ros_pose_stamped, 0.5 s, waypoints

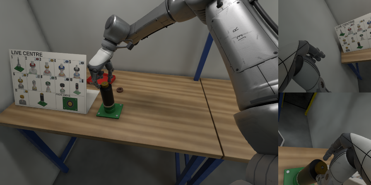R 634 -45 191, 1 0 -100, -41 91 0, 24, tips 14 23 134, 16 79 135, 7 47 80, -11 44 71. L 461 523 500, 0 0 -100, -100 0 0, 104, tips 9 10 133, 25 -112 135, 7 -113 135, -11 -113 131. Base. Head -20 41. Camera 135 -27 557, 70 -26 -66, -34 -94 0
right_pose: {position: {x: 0.6339, y: -0.0448, z: 0.1912}, orientation: {x: -0.208, y: 0.978, z: -0.001, w: 0.006}}
right_gripper: {position: 0.0240}
right_thumb: {thumb_x: 0.0140, thumb_y: 0.0227, thumb_z: 0.1339}
right_index: {index_x: 0.0162, index_y: 0.0792, index_z: 0.1354}
right_middle: {middle_x: 0.0067, middle_y: 0.0465, middle_z: 0.0802}
right_ring: {ring_x: -0.0110, ring_y: 0.0436, ring_z: 0.0708}
left_pose: {position: {x: 0.4613, y: 0.5233, z: 0.5000}, orientation: {x: 0.707, y: -0.707, z: 0.000, w: 0.001}}
left_gripper: {position: 0.1037}
left_thumb: {thumb_x: 0.0088, thumb_y: 0.0099, thumb_z: 0.1331}
left_index: {index_x: 0.0249, index_y: -0.1125, index_z: 0.1348}
left_middle: {middle_x: 0.0065, middle_y: -0.1126, middle_z: 0.1353}
left_ring: {ring_x: -0.0114, ring_y: -0.1132, ring_z: 0.1313}
base: {forward: 0.0000, left: 0.0000, turn_left: 0.000}
head: {pan: -0.351, tilt: 0.724}

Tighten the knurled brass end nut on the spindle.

right_pose: {position: {x: 0.6352, y: -0.0454, z: 0.1903}, orientation: {x: -0.683, y: 0.731, z: -0.002, w: 0.001}}
right_gripper: {position: 0.0239}
right_thumb: {thumb_x: 0.0139, thumb_y: 0.0230, thumb_z: 0.1337}
right_index: {index_x: 0.0158, index_y: 0.0800, index_z: 0.1350}
right_middle: {middle_x: 0.0066, middle_y: 0.0467, middle_z: 0.0804}
right_ring: {ring_x: -0.0110, ring_y: 0.0436, ring_z: 0.0709}
left_pose: {position: {x: 0.4603, y: 0.5239, z: 0.5005}, orientation: {x: 0.707, y: -0.707, z: 0.000, w: 0.000}}
base: {forward: 0.0000, left: -0.0002, turn_left: -0.001}
